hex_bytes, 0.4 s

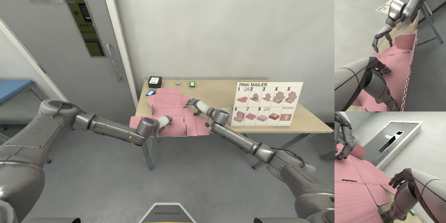R 183 588 612, -35 75 56, -55 -65 52, 79, tips 11 3 134, 25 99 135, 7 98 135, -12 99 131. L -16 617 456, -1 96 29, -72 20 -67, 104, tips 9 10 133, 24 -108 136, 6 -112 136, -11 -113 132. Base. Head 0 45. Camera 637, 0 71 71, 100 0 0

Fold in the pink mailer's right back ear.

8D38A787D8008008003AD8008008008008008008008008008008008008008008008008008000008008008008097F4803800800800800800800800800800800800
